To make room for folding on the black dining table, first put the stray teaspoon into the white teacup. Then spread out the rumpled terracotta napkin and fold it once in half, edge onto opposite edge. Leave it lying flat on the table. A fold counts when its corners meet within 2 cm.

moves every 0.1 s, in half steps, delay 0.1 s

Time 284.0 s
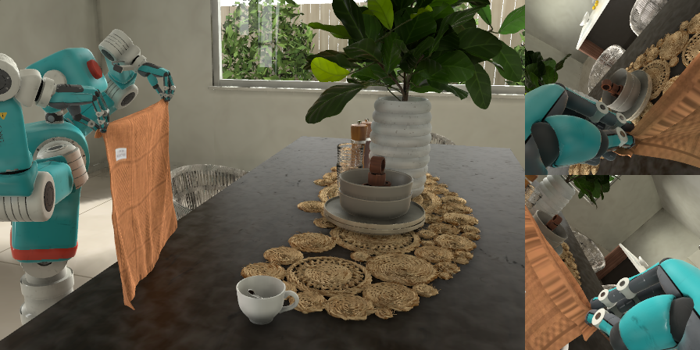C515 R434531443538586533580451535000t512523581i515532583m502529583r492528580l482530572e401559437 L441531541525597498403525508000t509472583i515466583m502465583r492472580l482470572e400530586

L498500502
hold
hold
hold
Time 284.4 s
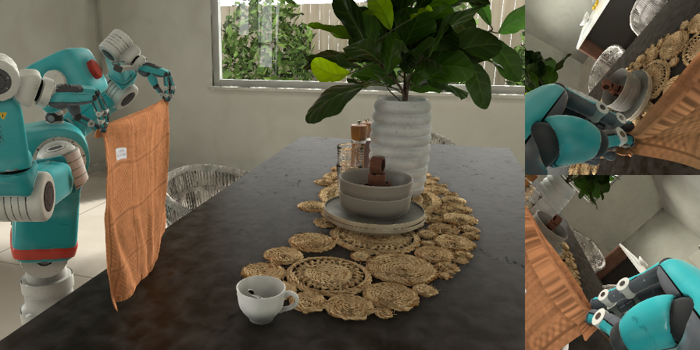C515 R434531443538586533580451535000t512523581i515532583m502529583r492528580l482530572e401559437 L441531541525597498403525508000t509472583i515466583m502465583r492472580l482470572e400530586

hold
hold
hold
hold
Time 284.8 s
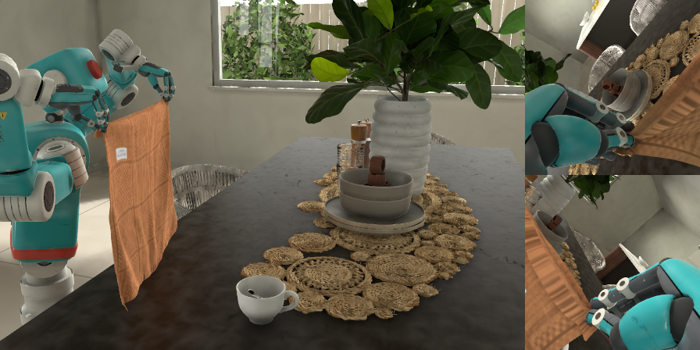C515 R434531443538586533580451535000t512523581i515532583m502529583r492528580l482530572e401559437 L441531541525597498403525508000t509472583i515466583m502465583r492472580l482470572e400530586

hold
hold
hold
hold
